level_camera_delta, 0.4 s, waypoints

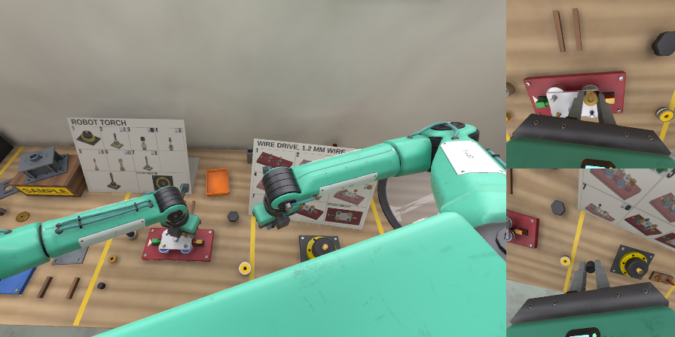R 57 632 274, -2 100 4, 91 0 41, 17. L -220 750 290, -1 100 0, 96 1 -27, 25. Base. Head -18 53. Camera 815, 0 80 60, 100 0 0

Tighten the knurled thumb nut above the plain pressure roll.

R500500500500500500483 L500500500498601500475 B500500500 E500500
